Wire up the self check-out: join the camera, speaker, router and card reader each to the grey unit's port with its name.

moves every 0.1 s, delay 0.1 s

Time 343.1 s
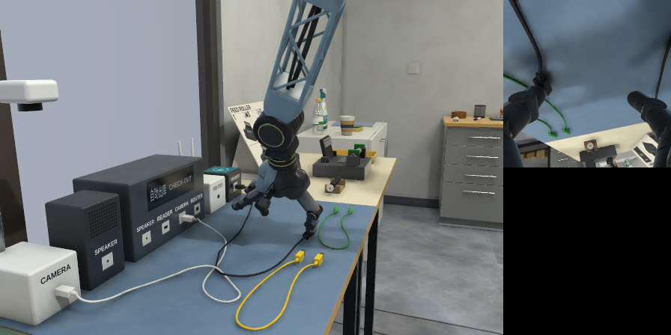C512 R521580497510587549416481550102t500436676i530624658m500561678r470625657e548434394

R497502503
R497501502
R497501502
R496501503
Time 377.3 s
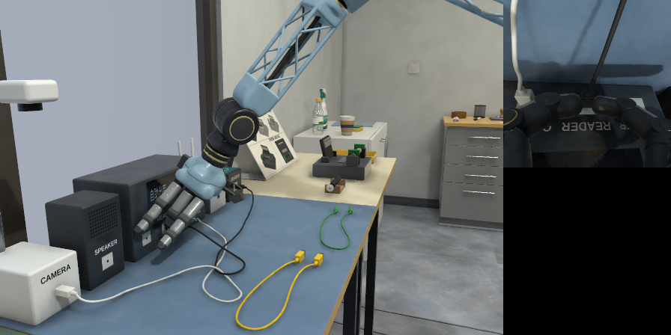C512 R457579485449586507473492404009t500483659i530624658m500515661r470615665e573438476

R495501502
hold
hold
hold
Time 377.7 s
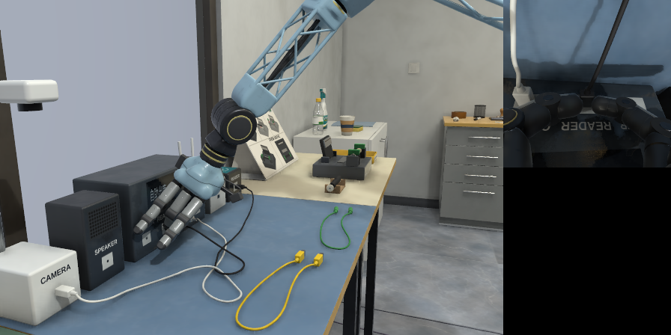C512 R456579486449586506474492404009t500483659i530624658m500515661r470615665e573438477

hold
hold
hold
R499501500t500508495m500486492r500502499
R500501500t500501500i500501500m500499500r500501500
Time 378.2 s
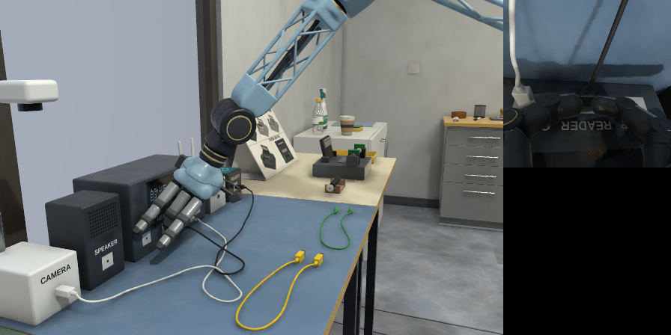C512 R456579486449586506474492404009t500483659i530624658m500515661r470615665e573438477

Rt500499500m500501500
hold
R500500500500500499500t500498500i500499501m500502500
Rt500498500i500497503m500502500
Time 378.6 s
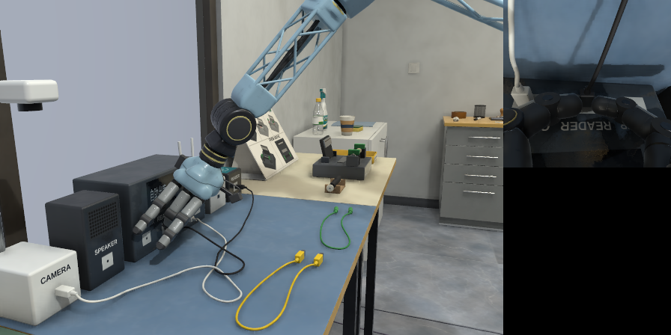C512 R455579486449586506474492404010t500482659i530624657m500515661r470615665e573438477

Rt500494500i500497503m500505500
Ri500501499m500505500r500506495
Rm500504499r500507494
Rt500499499r500508493
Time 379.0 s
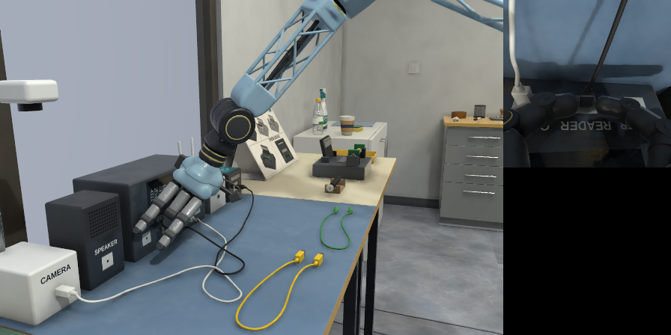C512 R455579486449586506474492404020t500477659i530622659m500520661r470616664e573439478

R501500500r500505495
R503500499i500501499r500505496
R505500498r500505496
R506500497r500504497
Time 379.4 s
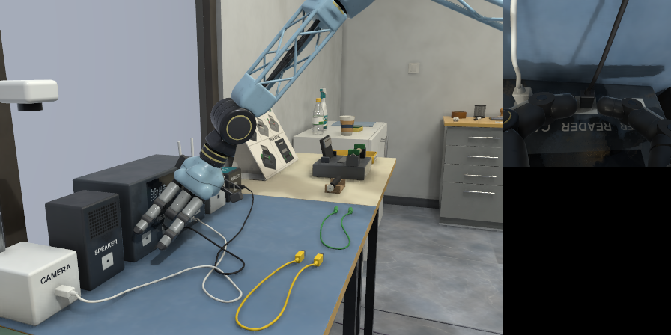C512 R457579485449586506474492404021t500477658i530624657m500521660r470620661e573438477

R507501496501501501500r500505496
R507502495502503501500
R506503493502505501500
R504502495502505501500
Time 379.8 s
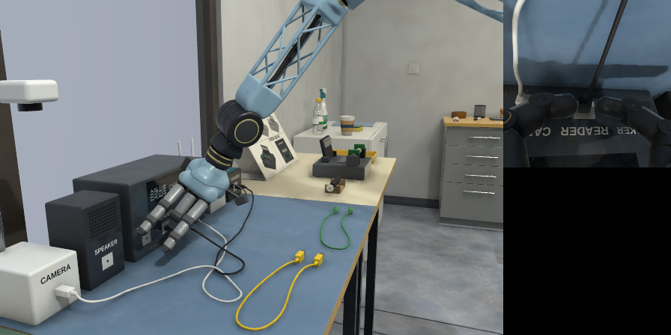C512 R459580483448585509471493404021t500477658i530625657m500521660r470624657e568432466

R503500498502504501500
hold
R500499499501501500500
hold
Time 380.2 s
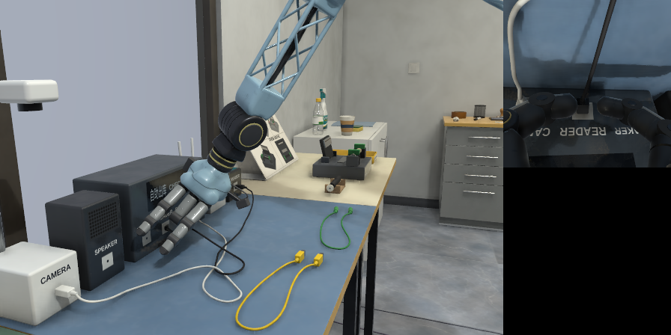C512 R460580483448584513468494406021t500477658i530625657m500521660r470625657e564430455

R500500500
hold
R501502501502500500500t500504500m500496500
R500504501503500500500t500505500m500495500
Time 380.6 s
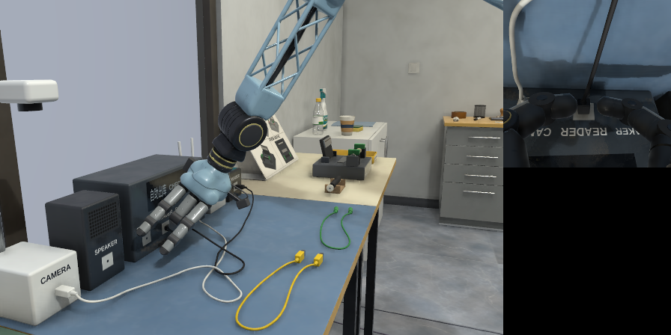C512 R460580484448584514468495406020t500477658i530625657m500521660r470625657e562430453

R499503499503500500500
Rt500504500m500496500
R500500501m500497500
Rt500501499i500498502m500496498r500498501
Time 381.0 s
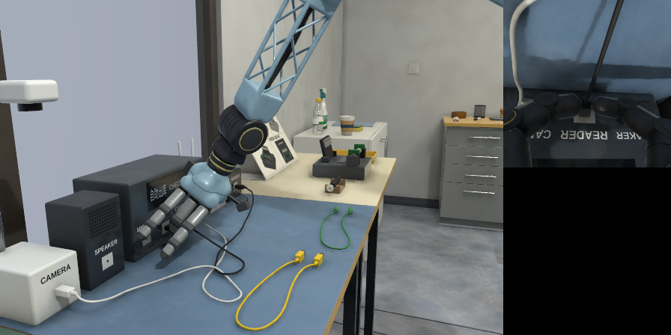C512 R460581483448584516468497405010t500482658i530625657m500515660r470625657e559430447

Rt500499500i500500501m500499500r500500499
Rt500499500r500501499
Rt500503499i500497502m500495498r500498502
Rt500502500i500499500m500500501r500501500
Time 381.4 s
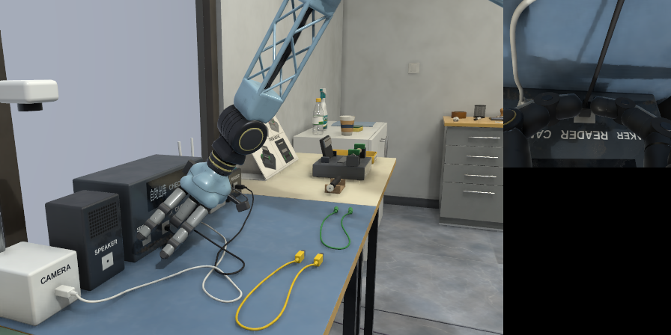C512 R460581483448584516468498405008t500482657i530623659m500513659r470624657e559430447

R499500500t500501501i500503497m500501501
Rt500500501i500505496
R498500500
R498500501i500504496
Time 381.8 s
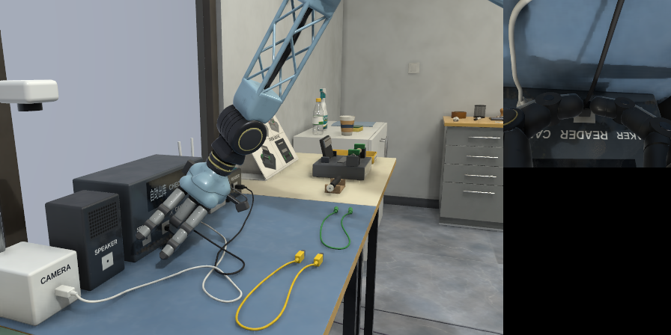C512 R459581483448584516468498405007t500483658i530623659m500514660r470625657e559430447

R497500501i500502498
R497500501i500501499
R495500501
R494501501
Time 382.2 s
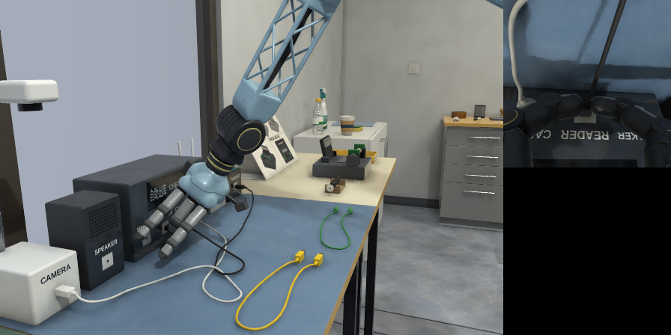C512 R459581484448584516467498406007t500484657i530625657m500514660r470625657e559431448

R494501501t500500501
R493501500
hold
R493500500t500498503
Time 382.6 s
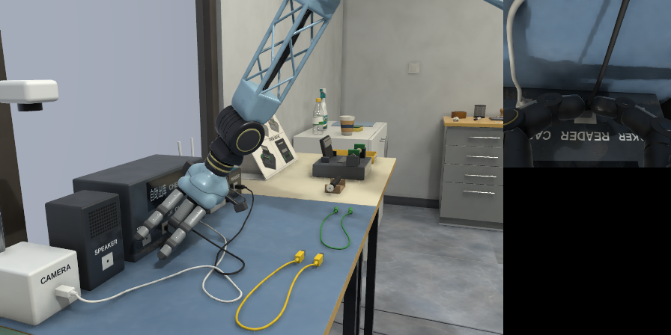C512 R459582484448584516467498406005t500485656i530625657m500514660r470625657e559431448

hold
Rt500497504
hold
Rt500496505
hold
Rt500496506
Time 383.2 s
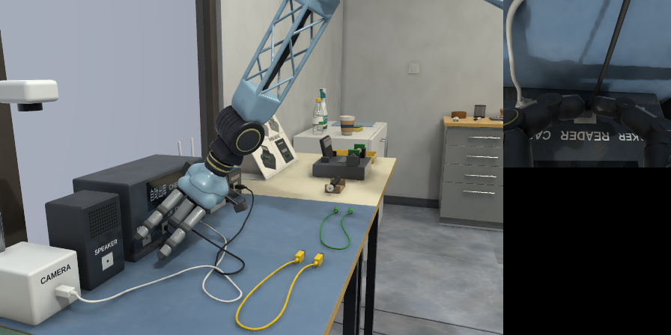C512 R459582484448584516467498406006t500485656i530625657m500514660r470625657e559431448

Rt500494506m500501500
R494500500t500490506m500505500
R496500500t500485505m500507500
R498500500t500484505
R500499501t500485505m500504500
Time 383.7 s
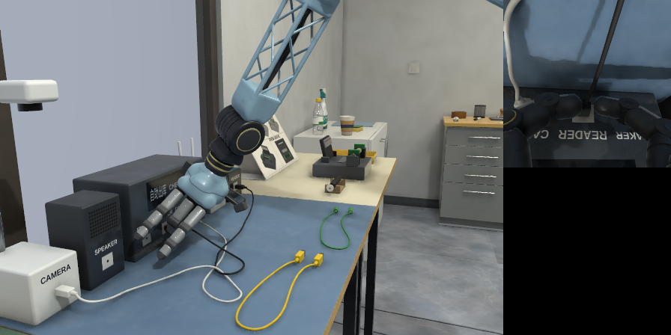C512 R459581483448584516467498406018t500479658i530625657m500520660r470625657e559431447

Rt500487504
Rt500500499
R501500499t500506497
hold
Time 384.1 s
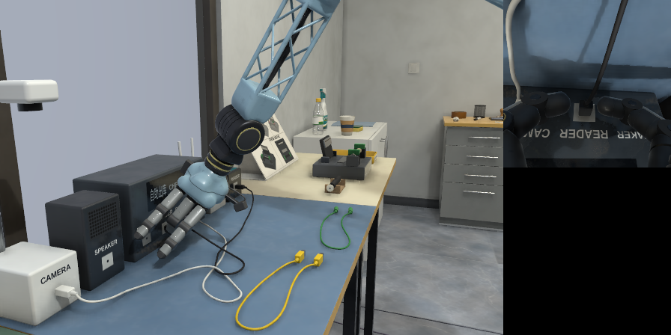C512 R459581484448584516468498405027t500471660i530625657m500522660r470625657e559431448

Rt500505498
hold
R500500500499499500500
R499499500498498499500
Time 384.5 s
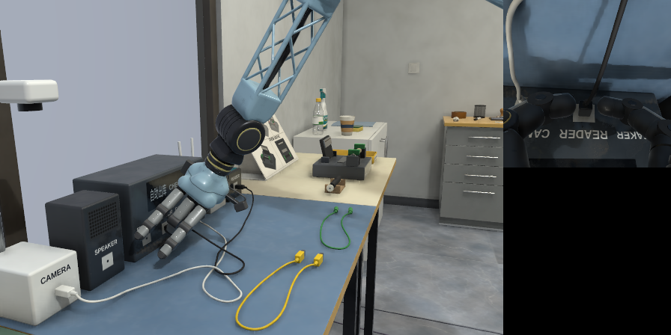C512 R459581483448584515468497405023t500476658i530625657m500522660r470625657e560431449

R499499501497497499500
R498497502497496500500
R496496501497496500500
R495496502497496500500
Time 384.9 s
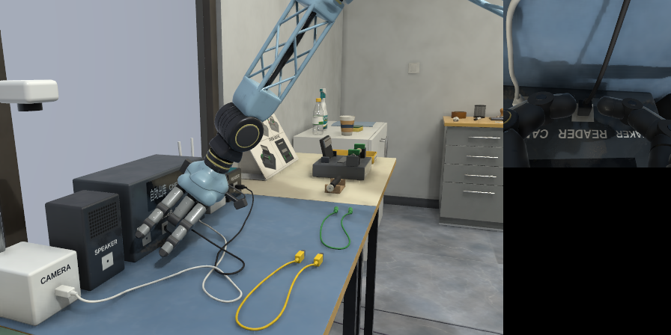C512 R458580484448585510472495404023t500476658i530625657m500522660r470625657e567433465

R495498503497497500500
R495499504498497500500e516516534
R495499502
R496500503
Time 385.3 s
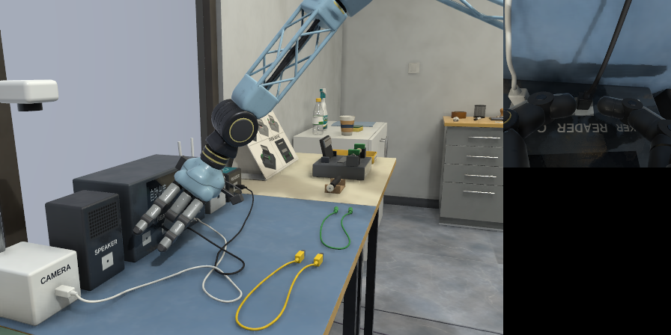C512 R456580485448585506476492403023t500476658i530625657m500522660r470625657e573439478

R497500501499500500500
hold
hold
hold
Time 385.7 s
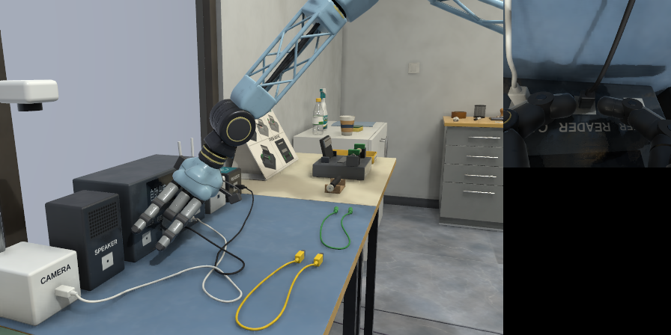C512 R455580485448586506476492403023t500476658i530625657m500522660r470625657e574440480

Rt500499500m500499500
Rt500503500m500496500
Rt500504500m500495500
Rt500505500m500495500
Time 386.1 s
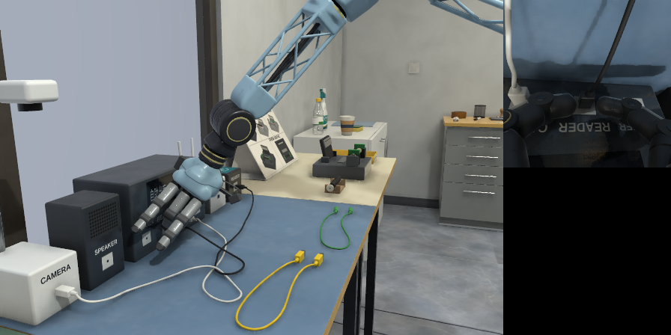C512 R455580485448586506476492403020t500477658i530625657m500520660r470625657e574440480

Rt500504500m500495500
Rt500504500m500495500
Rt500504500m500500499
Rt500500499m500498499
Rt500502498i500497503m500494497r500498502
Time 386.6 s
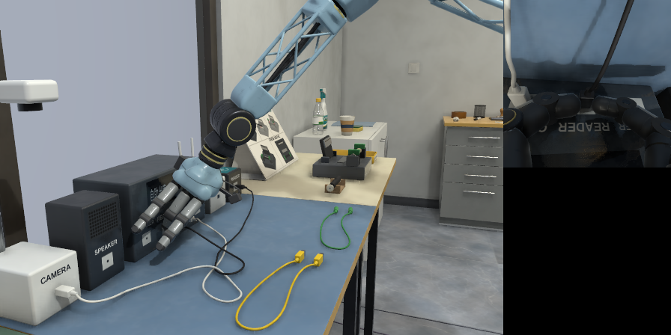C512 R455580485448585506476492403012t500481659i530625657m500516660r470625657e574440480

Ri500495504r500497503
hold
Rt500503498m500494498r500497502
Rt500504498i500496503m500493497r500497502
Ri500496503m500492497r500497502
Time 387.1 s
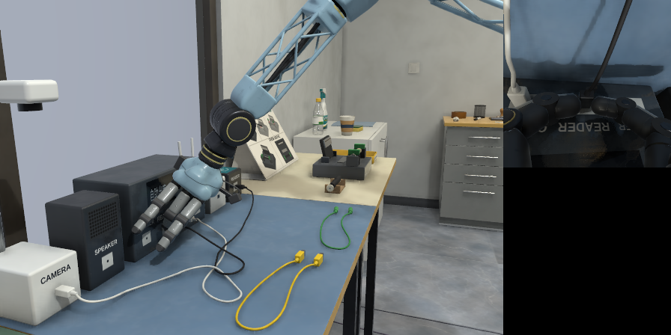C512 R455580485448586506476492403011t500481658i530620661m500515660r470621660e574440479

Rt500505497i500495504m500491496r500494504
hold
R500500500t500506496i500497502m500490495r500495504
R501500500t500507496i500497502r500497503
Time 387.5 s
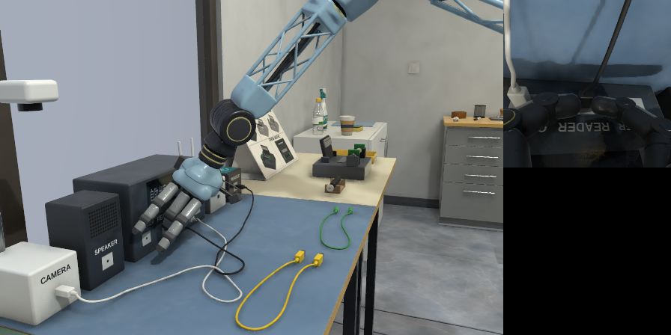C512 R455580485448586506476492403010t500481658i530615665m500514660r470615664e574440479

R502500499i500497502m500488494r500497503
hold
R502500498t500508496i500498502m500487493
R502500499t500509495i500498502m500486492
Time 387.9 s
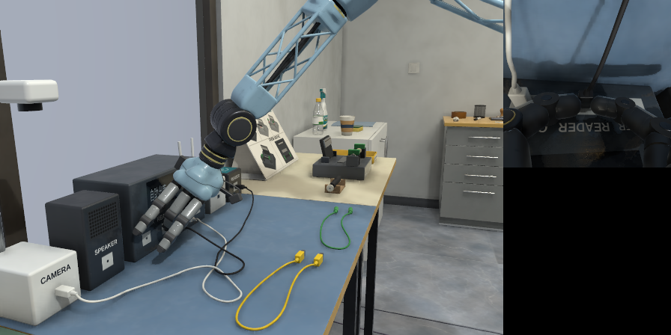C512 R455580485448585506476492403010t500481658i530612667m500514660r470613667e574440479

hold
Rt500510494m500484491
hold
Rt500511494m500483490r500499501
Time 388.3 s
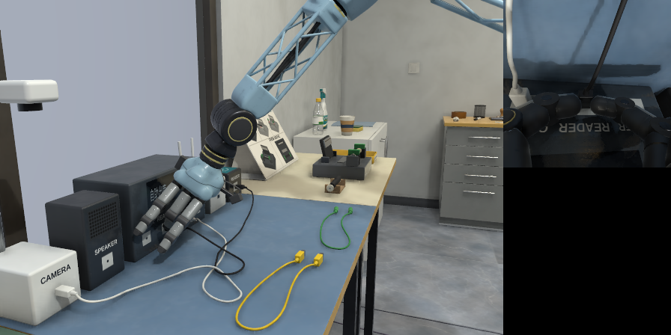C512 R456580485448585506476492403009t500481658i530610669m500514661r470612667e574439479

hold
R502499498t500512493m500482489
R503499498i500499500m500481488r500502499
R503499497
Rt500514492i500498501m500480487r500501499
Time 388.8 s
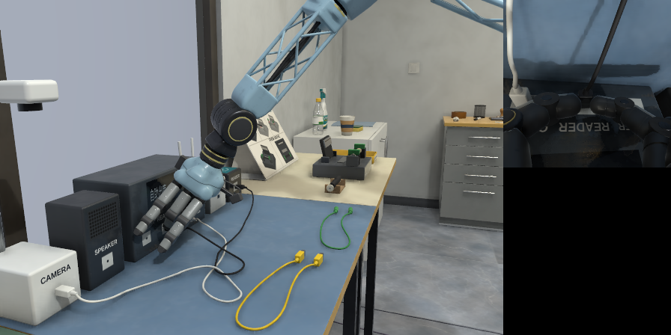C512 R456580485448585506476492403009t500481659i530609669m500513661r470612668e574439479

Ri500495503m500479486
hold
Rt500515491i500495503m500478485r500502499
R501499498i500496502m500478485
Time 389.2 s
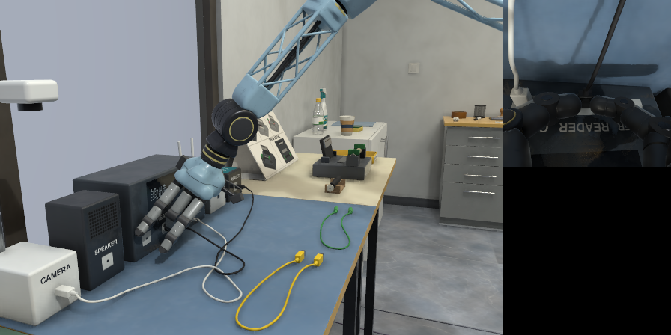C512 R456579485448586506476492403009t500481659i530605671m500513661r470609669e574439478

hold
Rt500516490i500496502m500477484r500500499
Rm500476484r500499501
Rt500516489i500497501m500476483r500496502
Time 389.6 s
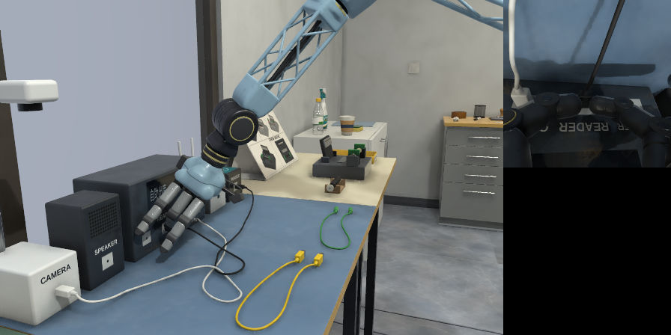C512 R456579485448586506476492403007t500482659i530601673m500512661r470610668e574438478

Rt500517489i500497501r500494504
Rm500475482r500498501
Rt500517489i500498501
Rt500515492i500498501m500481488r500506496
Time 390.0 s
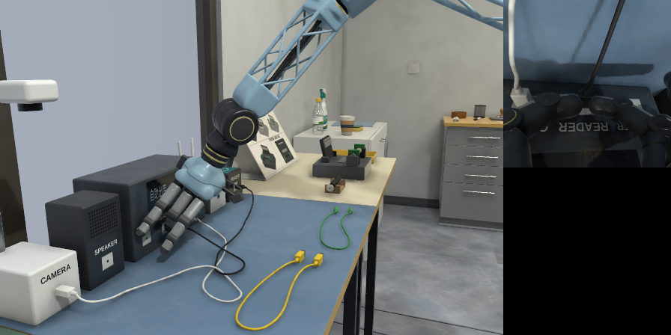C512 R456579484449586506476492403000t500487655i530597675m500504656r470603674e574438478

Rt500512494m500484490
Rt500510496i500501500m500487493r500506496
Rt500508496i500504498m500489494r500507495
Rt500506498i500507497m500492497r500508494
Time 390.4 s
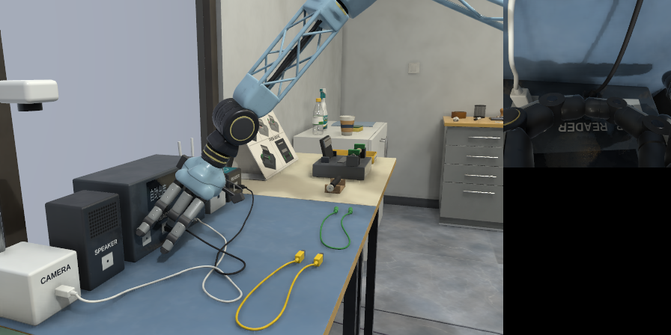C512 R456579484448586506476492403000t500487656i530597675m500505657r470605672e574438478

Rt500504499i500508496m500495499r500509494
Rt500502499i500509495m500498500r500511492
Rt500503499i500510494m500498500r500511492
Ri500509494r500505496
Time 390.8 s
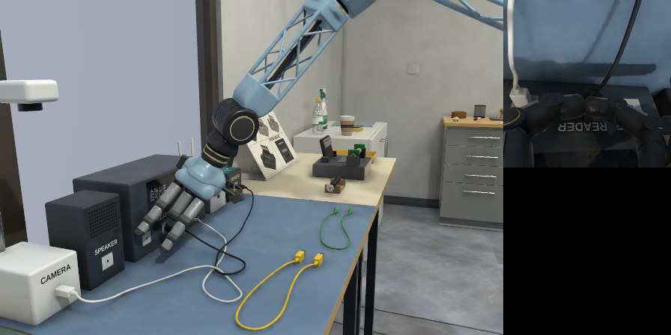C512 R456579484448586506476492403000t500487657i530606671m500505658r470611668e574438478

R501499500t500500499i500508494m500502500r500505496
Rt500493500i500510492m500511501r500505496
R501499499t500489501i500511491m500516501r500506495
R500499499t500489501m500515502r500512489
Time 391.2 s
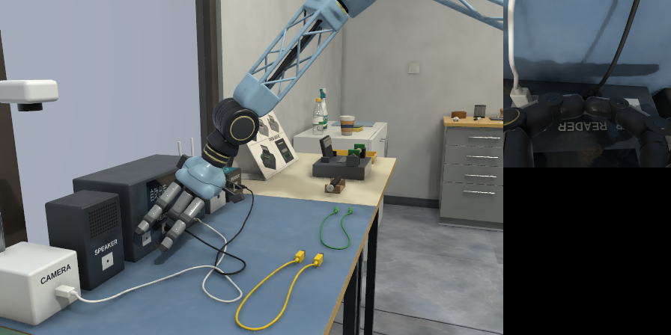C512 R457579484448585506476492403000t500485657i530616664m500509659r470613666e574438478

Ri500505496m500509501
Rr500511491
hold
Rr500505496
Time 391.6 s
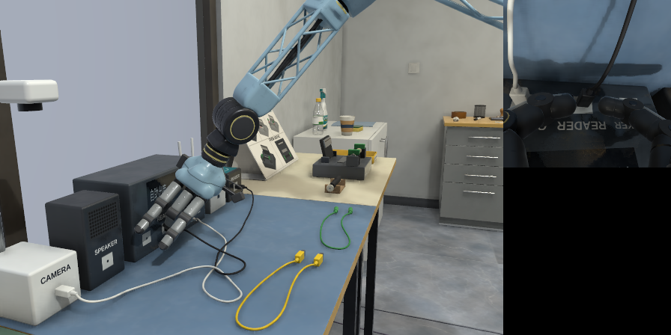C512 R457579484448586506476492403024t500475658i530624657m500523660r470621661e574438478

R501500500r500501499
R502500499501501501500
R504501498502502501500
R505501496503503501500
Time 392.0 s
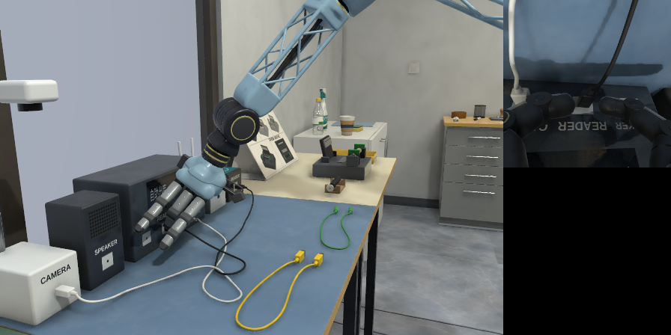C512 R457579484448585506475492404026t500474658i530624657m500523660r470623658e572435473

R506503497503504500500r500502498
R505503497503504500500
R504502498503504500500
R503501499502503500500
